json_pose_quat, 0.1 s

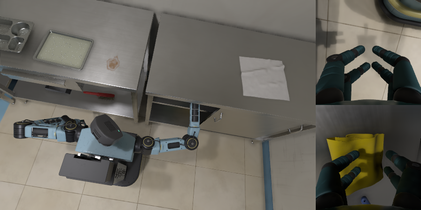R 548 -495 595, 54 -6 -84, 81 -22 54, 48, tips 19 -24 131, 19 40 131, -19 41 131, -19 -24 131. L 201 340 241, 9 -26 -96, -98 -18 -4, 13, tips 18 15 131, 19 -14 131, -19 -3 128, -19 15 131. Camera -83 -220 1822, 36 -3 -93, 16 -98 9
{"right": {"position": [0.548, -0.495, 0.595], "rotation": [0.198, 0.755, 0.592, 0.203], "gripper": 0.048, "thumb": [0.019, -0.024, 0.131], "index": [0.019, 0.040, 0.131], "middle": [-0.019, 0.041, 0.131], "ring": [-0.019, -0.024, 0.131]}, "left": {"position": [0.201, 0.340, 0.241], "rotation": [0.073, 0.758, -0.638, 0.119], "gripper": 0.013, "thumb": [0.018, 0.015, 0.131], "index": [0.019, -0.014, 0.131], "middle": [-0.019, -0.003, 0.128], "ring": [-0.019, 0.015, 0.131]}}

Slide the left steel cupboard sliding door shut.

{"right": {"position": [0.504, -0.503, 0.610], "rotation": [0.232, 0.758, 0.555, 0.252], "gripper": 0.038, "thumb": [0.019, -0.026, 0.131], "index": [0.019, 0.028, 0.131], "middle": [-0.019, 0.030, 0.131], "ring": [-0.019, -0.026, 0.131]}, "left": {"rotation": [0.073, 0.758, -0.638, 0.120], "middle": [-0.019, -0.004, 0.128]}}
